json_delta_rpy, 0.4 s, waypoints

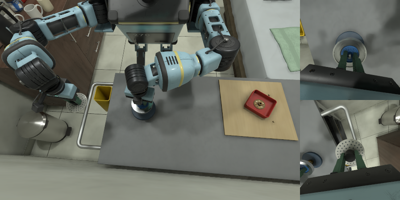R 547 -296 161, 0 0 -100, -12 -99 0, 29. L 514 -19 93, 0 0 -100, 21 98 0, 17. Base. Camera 763 59 709, -39 -6 -92, -5 100 -5

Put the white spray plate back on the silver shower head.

{"right": {"position": {"x": 0.0, "y": 0.0, "z": 0.2}, "grip": 0.00}, "left": {"position": {"x": -0.1, "y": -0.1, "z": -5.8}, "grip": 0.11}}
